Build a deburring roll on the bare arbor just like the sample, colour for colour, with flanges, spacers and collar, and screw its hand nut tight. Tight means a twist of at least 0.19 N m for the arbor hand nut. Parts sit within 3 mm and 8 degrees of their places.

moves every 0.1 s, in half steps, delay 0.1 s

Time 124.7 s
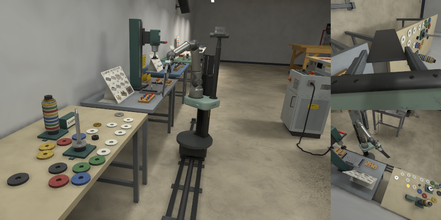C519 R501592724484567427486425435076e568533833

B493495500
B497498500
B498499500
B495496500
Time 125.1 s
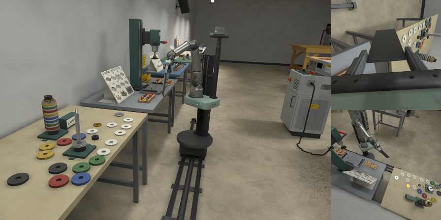C519 R502593727484567427486425435076e569533837

B490493500
B485490500
B481487500
B477485500
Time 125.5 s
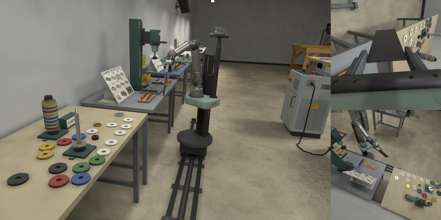C519 R503593733484567427486425435076e570533841

B473482500
B470479500
B467477500
B463474499
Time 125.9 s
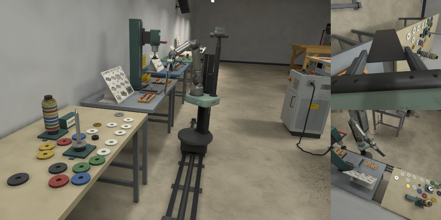C519 R506593748484567427486425435076e573533855

B459472499
B456470500
B454468500
B451467500
